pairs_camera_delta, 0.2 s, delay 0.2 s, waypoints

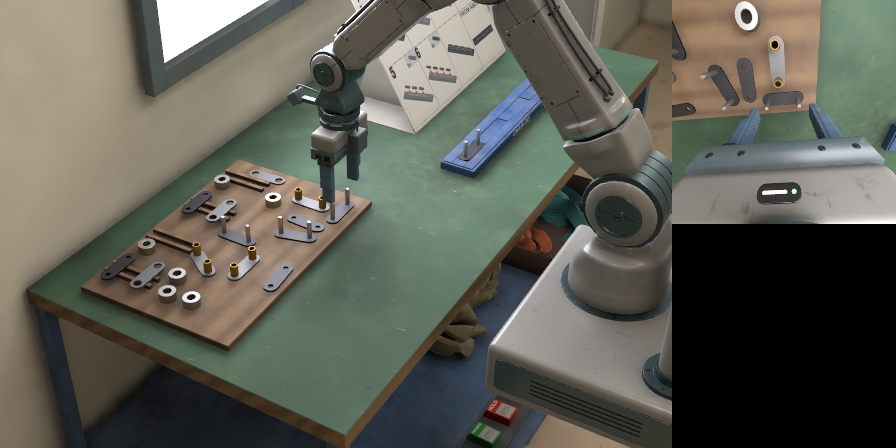R 9 -68 1802, 3 82 57, 51 -50 70, 71. Base. Camera 1058, -2 -82 -58

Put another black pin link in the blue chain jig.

position x=-2 y=+18 z=+12 | base forward=+0 left=+0 turn_left=+0.0
